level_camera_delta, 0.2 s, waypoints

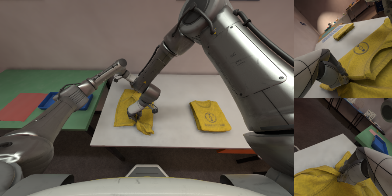R -68 588 310, 5 100 1, -97 5 -23, 0, tips 17 42 136, 24 55 136, 7 55 136, -11 51 132. L -73 586 562, 14 99 -3, -97 14 18, 0, tips 17 -42 135, 22 -55 136, 6 -54 136, -11 -52 132. Base. Head 0 50. Camera 1450, 0 77 64, 100 0 0

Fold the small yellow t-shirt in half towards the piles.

R505485499500504502500t504526490i497486495m499492496r500500500 L505484502500496500500t503476490i499515494m500507496r500500500 B500500500
